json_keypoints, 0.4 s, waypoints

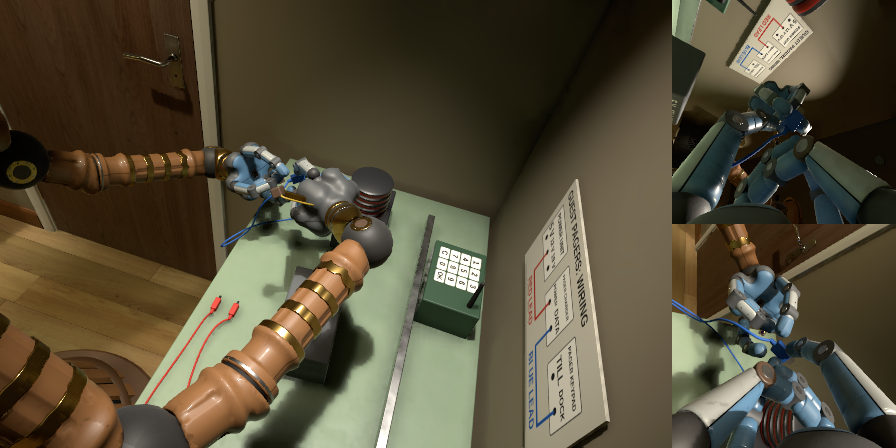R 681 -27 214, 10 94 -33, 96 0 29, 0, tips 0 36 115, 16 1 180, 0 -6 140, -17 0 181. L 656 -1 197, 27 -87 41, 93 35 14, 0, tips 0 -35 114, 22 0 178, 0 8 139, -22 0 179. Base. Camera 317 -643 832, 42 55 -72, 86 -49 13
{"right": {"points": [668.3, -139.6, 254.2, 671.3, -27.2, 211.3, 690.4, -27.2, 217.1], "thumb": [0.0, 35.5, 115.0], "index": [16.3, 0.8, 180.3], "middle": [0.0, -6.5, 139.5], "ring": [-16.9, 0.0, 180.7]}, "left": {"points": [622.9, 103.2, 148.2, 664.9, 2.1, 198.3, 646.4, -5.0, 195.5], "thumb": [0.0, -34.6, 114.4], "index": [22.3, -0.1, 178.5], "middle": [0.0, 7.8, 138.8], "ring": [-22.2, 0.3, 178.5]}, "base": [0.0, 0.0, 0.000]}

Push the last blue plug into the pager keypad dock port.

{"right": {"points": [669.4, -138.9, 254.5, 672.1, -26.5, 211.4, 691.3, -26.5, 217.2], "thumb": [0.0, 34.7, 121.5], "index": [8.6, 0.9, 176.4], "middle": [0.0, -13.1, 130.0], "ring": [-9.7, -0.1, 177.4]}, "left": {"points": [623.6, 100.5, 150.3, 665.6, -0.6, 200.3, 647.1, -7.7, 197.5], "thumb": [0.0, -33.9, 118.9], "index": [23.0, 0.3, 178.4], "middle": [0.0, 13.1, 130.0], "ring": [-21.7, 0.3, 178.7]}, "base": [-0.1, -0.1, 0.000]}
